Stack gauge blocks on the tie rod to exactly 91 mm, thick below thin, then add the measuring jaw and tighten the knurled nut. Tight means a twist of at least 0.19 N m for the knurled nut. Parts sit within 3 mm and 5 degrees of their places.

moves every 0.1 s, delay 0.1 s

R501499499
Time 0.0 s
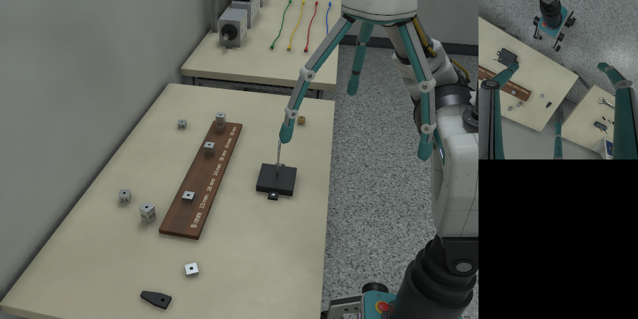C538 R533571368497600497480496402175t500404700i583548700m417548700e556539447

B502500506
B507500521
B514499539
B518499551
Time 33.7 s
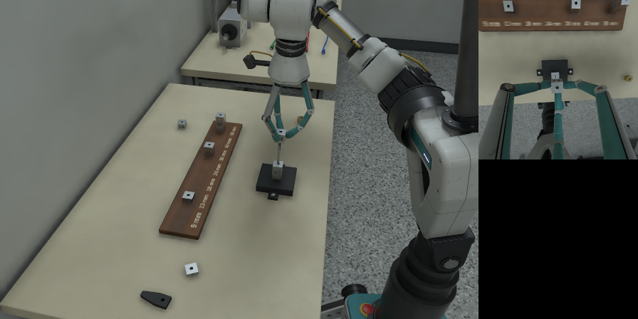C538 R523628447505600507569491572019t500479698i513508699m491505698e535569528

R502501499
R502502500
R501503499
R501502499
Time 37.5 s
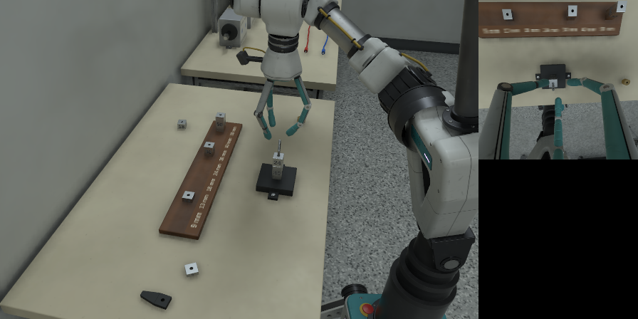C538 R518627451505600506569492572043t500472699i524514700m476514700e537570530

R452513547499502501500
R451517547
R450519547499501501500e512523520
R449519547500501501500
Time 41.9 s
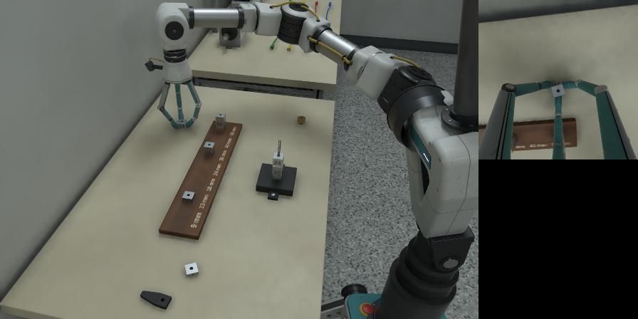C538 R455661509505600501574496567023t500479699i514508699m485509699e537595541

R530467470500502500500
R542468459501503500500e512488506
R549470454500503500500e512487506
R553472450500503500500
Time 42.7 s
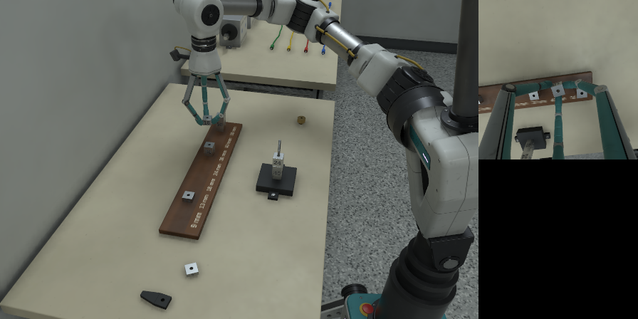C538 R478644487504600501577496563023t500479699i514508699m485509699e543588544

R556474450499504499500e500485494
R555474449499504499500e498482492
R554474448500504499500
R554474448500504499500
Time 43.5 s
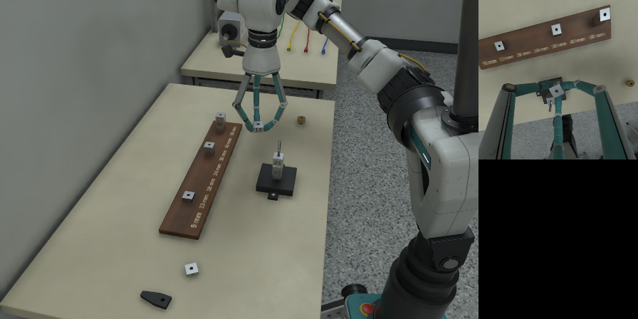C538 R511629455504600501582496557021t500480699i512506698m485509699e540575536

R526499475e497491492
R515504487
R508504494
hold
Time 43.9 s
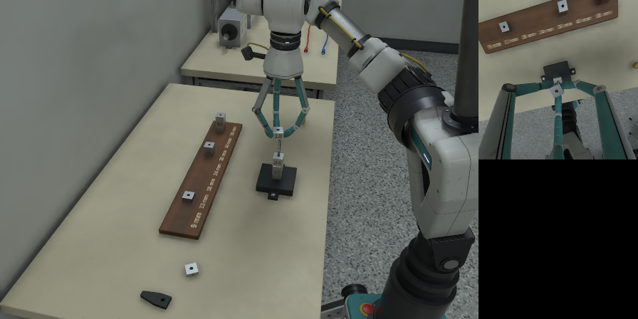C538 R520627446504600501583496556021t500480699i512506698m485509699e538570531

Ri491497497m512488495
hold
hold
R501499500500501500500
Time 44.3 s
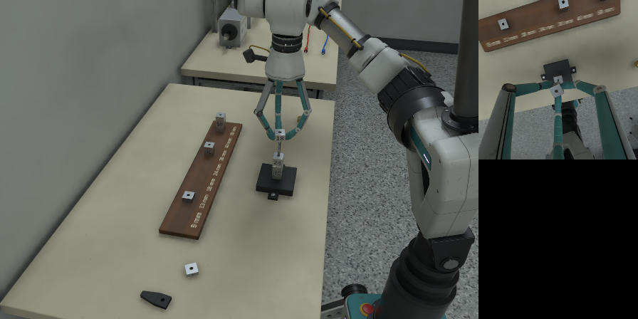C538 R521627446504600500583496555021t500480699i511506698m485508699e537570531

R502499500499506500500
R503499502498511500500
R504499502497516500500
R504499503496517500500t500510497i493497498m512488495
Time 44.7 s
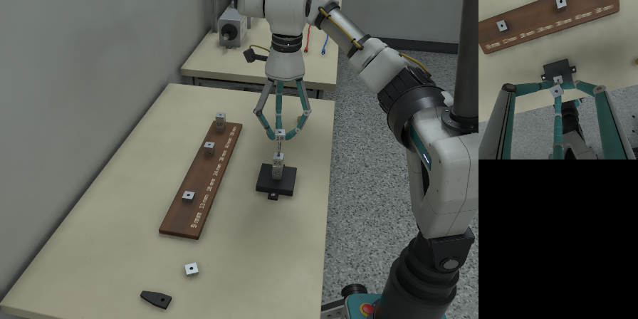C538 R521628446505600499586497552021t500480699i511506698m485508699e538571532

R504500502497513500500
R503501501
R502502499
R502503498
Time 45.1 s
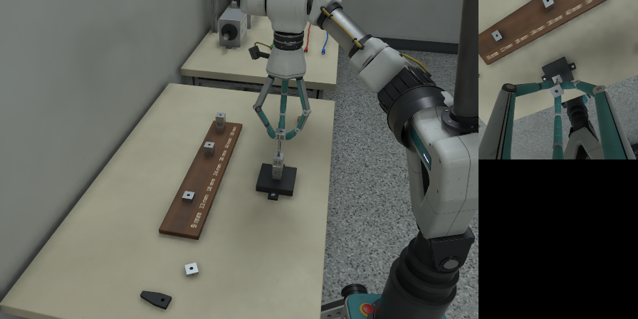C538 R522628447504600495592498538021t500480698i511506698m484508699e541572535

R502504498
R502505499
R501505499t499511497i494498498
R501504499
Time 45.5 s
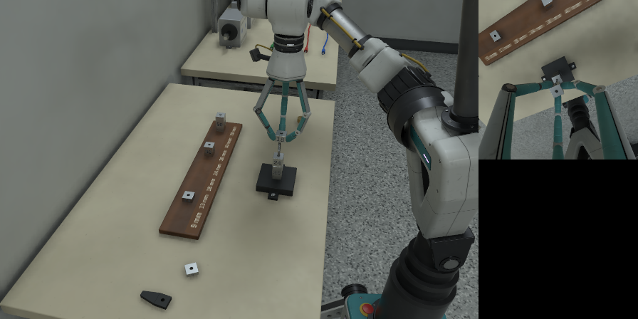C538 R522629446504600495593498538021t500480698i511506698m484508699e540572535

Rt499510497
R501498499
hold
R501498499
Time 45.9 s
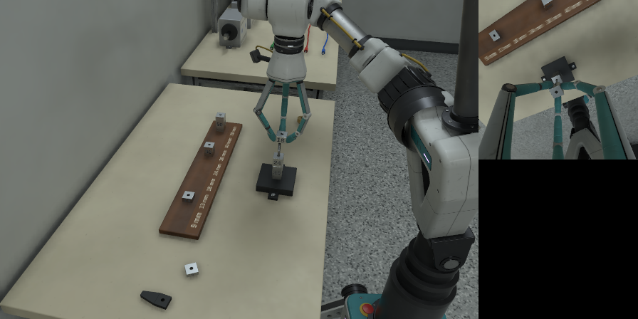C538 R522630446504600495593498538020t500481698i511506698m484508699e540573535

hold
hold
Rt499509498i495498499m513487494
R500498499
R499497499500499500500
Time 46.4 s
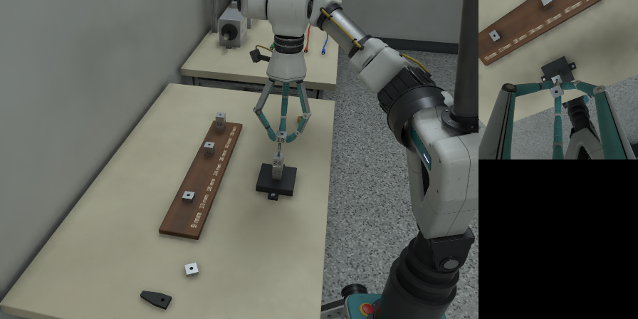C538 R522629446504600495593498538021t500481698i511507698m484508699e540573535

R498498499t499510497
R498499499500499499500
R499501498
hold
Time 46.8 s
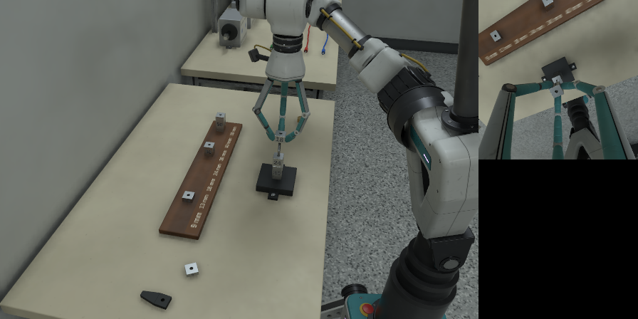C538 R521629446504600495592498538021t500480698i511507699m484508699e540573535

R501500498
R502499500
hold
R501499501
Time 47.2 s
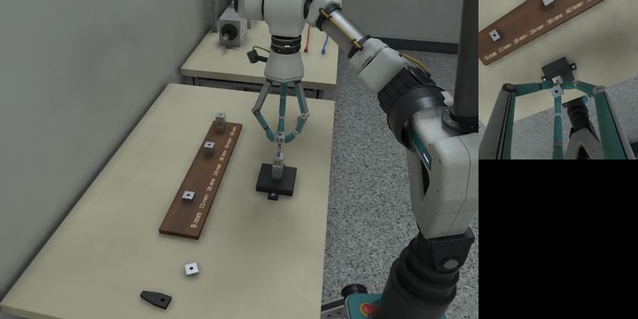C538 R521630446505600495592497539021t500480698i511507699m484508699e540573535

hold
R499498499
hold
R500499498
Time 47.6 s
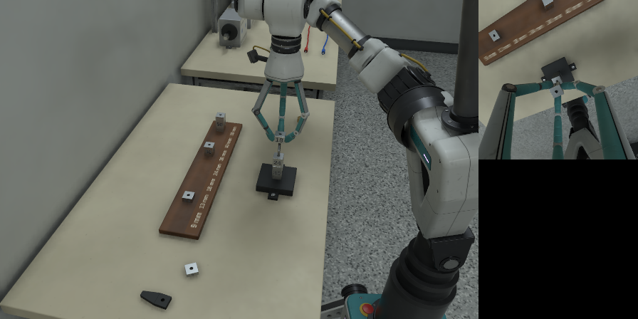C538 R521630447505600495592497539021t500481698i511507699m484508699e540573535

hold
R501500498
R501501499
R501503499
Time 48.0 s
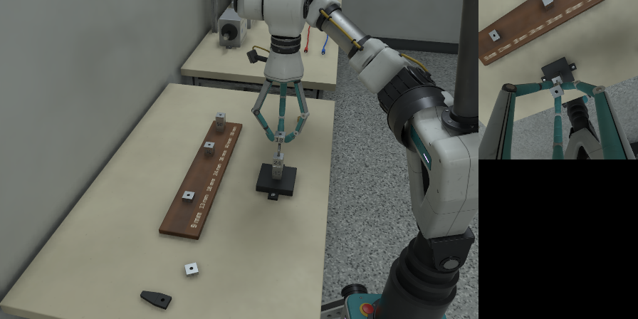C538 R521630447505600495592497539021t500481698i511507699m484508699e540573535

R501504499
hold
R501501499
hold
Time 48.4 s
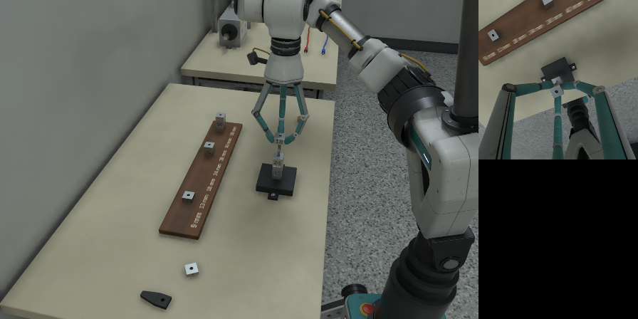C538 R521631447505600495592497539021t500481698i511507699m484508699e540574535

hold
R501507499
R501516499
R501522499
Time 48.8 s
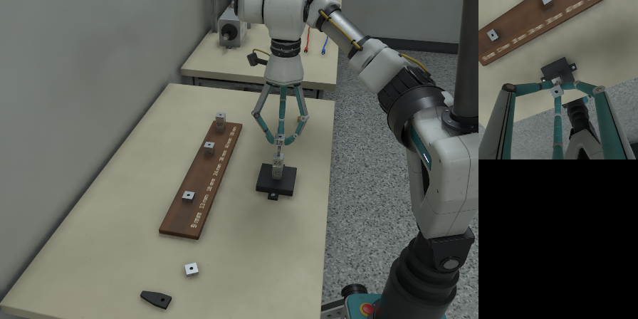C538 R521632447505600495592497539021t500481698i511507699m484508699e540574535

R500523499
R500519500
R501515500t499510498i496497499m514488494
R501511500t499509498
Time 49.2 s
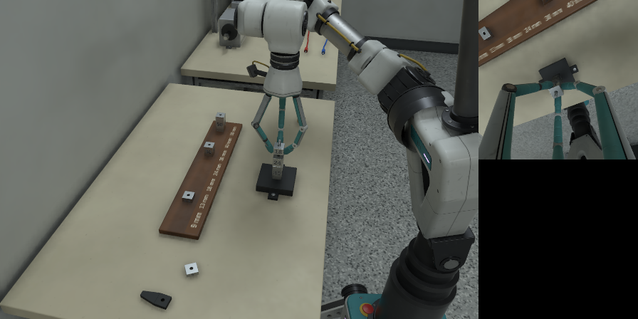C538 R521639447505600495592497539020t500481698i511507699m484508699e539577536

hold
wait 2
Rt499509497i497498498m513488494
Rt499497502i507504503m502495500
Rt500476506i531517507m480509505
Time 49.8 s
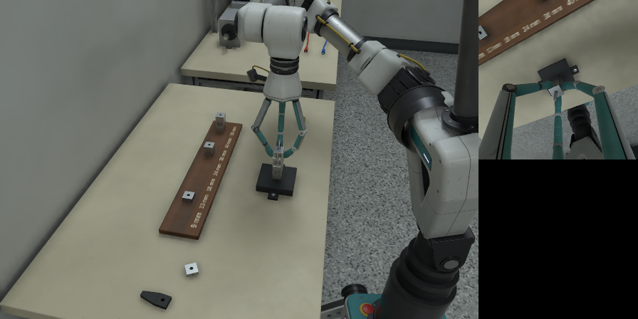C538 R521641447505600495592497539021t500481698i511507699m484508699e539579537

Rt500451507i548528505m456525507
Rt500440500i553531499m448532501
Rt500456495i541524494m461525495
Rt500475494i523513494m475516493
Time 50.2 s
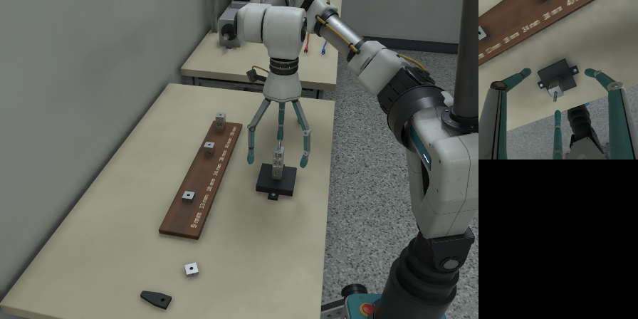C538 R521641447505600495592497539144t500419704i568540704m435537705e539579537

Rm487508496
hold
R501497498t500502500i498499500m502499500
R501489498500499500500t500509500i493496500m508495500
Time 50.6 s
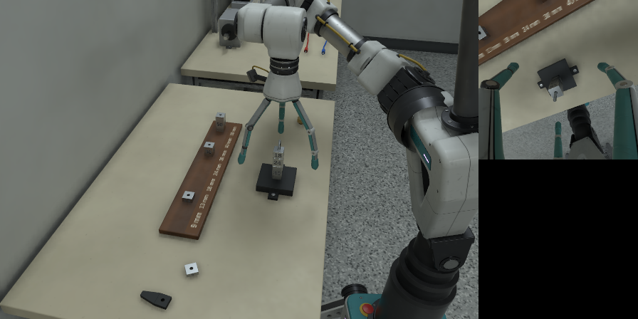C538 R521641447505600495592497539175t500404699i583548699m417548699e539579537

R501478498500497501500t500512500i490494500m511494500e505491499
R500462497500495501500t500511500i491494500m510494500e505485496
R497453493500493501500t500511500i490494500m510494500e501482491
R488460479500490500500t500511500i490495500m510494500e489480478
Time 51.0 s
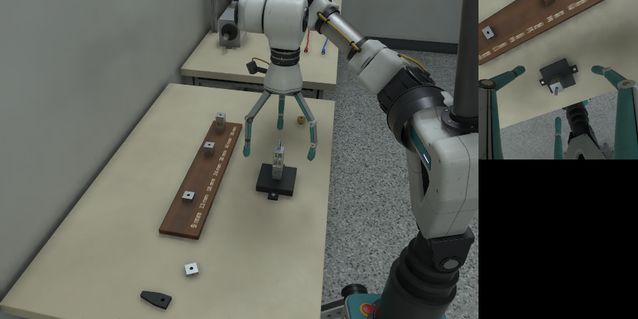C538 R521634447505600495591498542149t500419700i571541700m431540700e539576536

R477476463501488500500t500511500i490495500m510494500e474484466
R468496450501487500500t500511500i490494500m510494500e463490455
R463511444501486501500t500511500i490494500m510494500e459497451
R462519443501485501500t500511500i490494500m510494500
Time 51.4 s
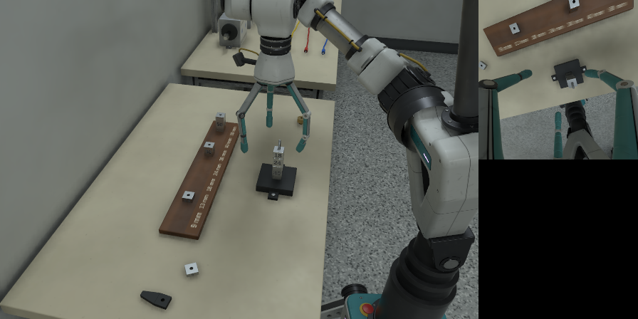C538 R514627437506600496585497552118t500434700i557533700m444532700e533570526

R462523444501485502500t500511500i490494500m510494500
R463524444501485502500t500511500i490494500m510494500
R463525444500485502500t500512500i490494500m510494500
R463524443500484502500t500512495i490494495m511494490
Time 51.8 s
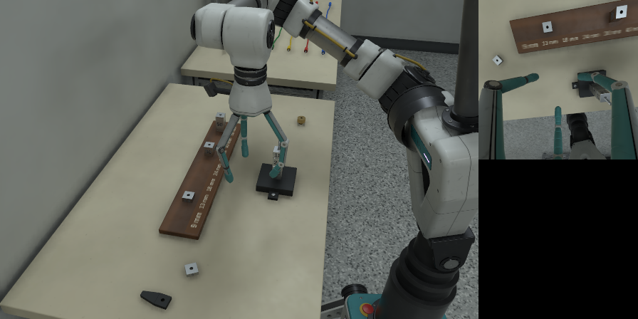C538 R502634420505600499576497565087t500450700i544525700m458524700e520571510

R463523442500484501500t500512483i490494485m511494480e473512444
R464523442501485501500t500512472i490494474m510495471
R464523442501485501500t500508483i493496486m504498490
R464523442501486502500t500503500i496498498m503498499
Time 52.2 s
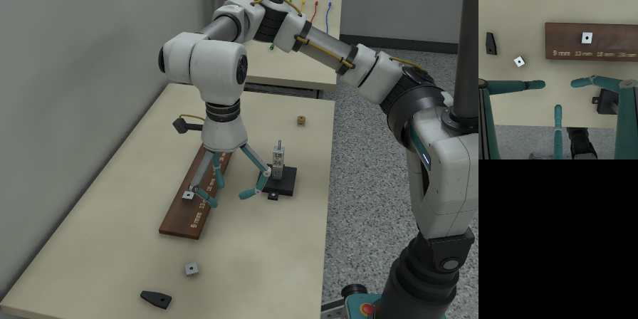C538 R490642403506600501564496577051t500468675i528516678m474515673e511574492

R464522443500487502500t500501495i500500495m500500495
R466524447500488502500t500502491i499499489m502499491
R471525453500490501500t500502492i499500491
R479526467500493501500t500501500i499500500
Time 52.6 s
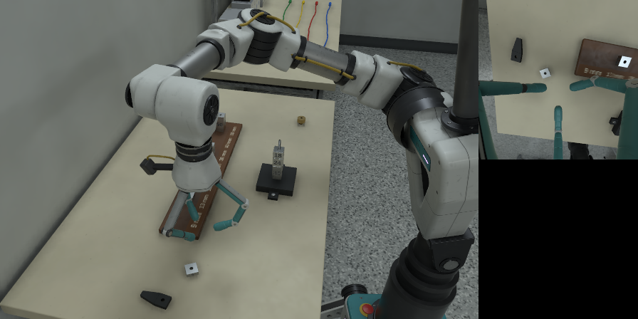C538 R479649386505600502552496585046t500471668i526515669m475514668e506579472

R488524479500495501500t500500499i499500499
R495517490t500500499
hold
hold
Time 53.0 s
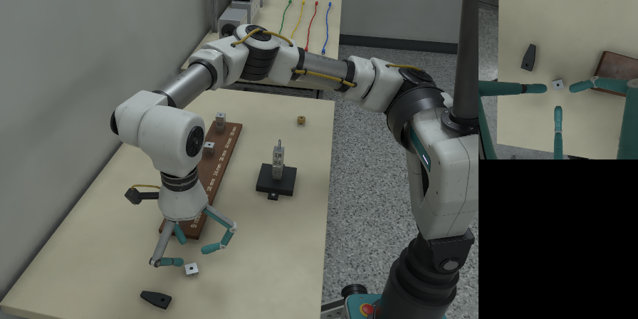C538 R474656379504600503547496588045t500471667i525514668m475514667e504584463

hold
hold
hold
R501507500
R501516500
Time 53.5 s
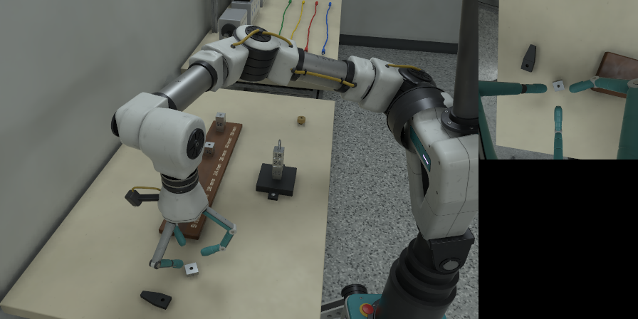C538 R474657379504600502547496588045t500471667i525515668m475514667e504584463

R501526500
R502530500
R502529500
R502525499
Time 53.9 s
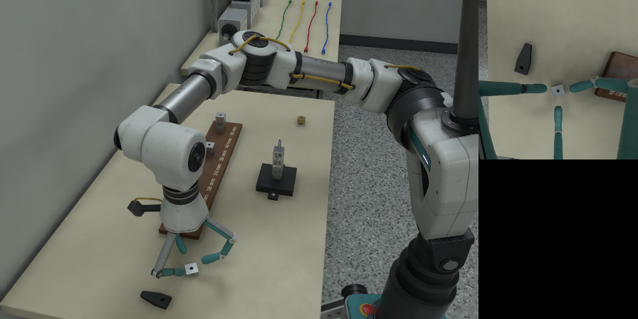C538 R474665379504600502547496588045t500471667i525515668m475514667e503588463

R502516499
hold
hold
hold
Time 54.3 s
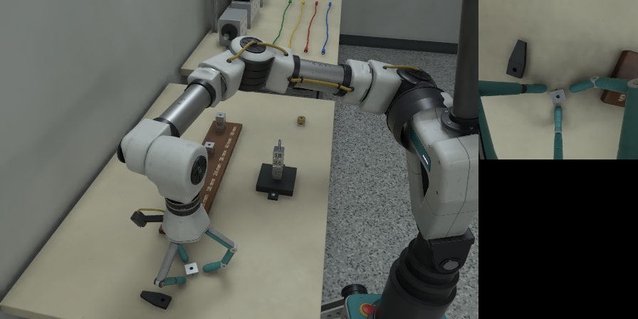C538 R475670379504600502547496588045t500471667i525515668m475514667e502591464

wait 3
R500500500
hold
hold
Rt500500501
hold
hold
Rt500505500i496497500m504497500
hold
Rt500505500i496497500m504498500
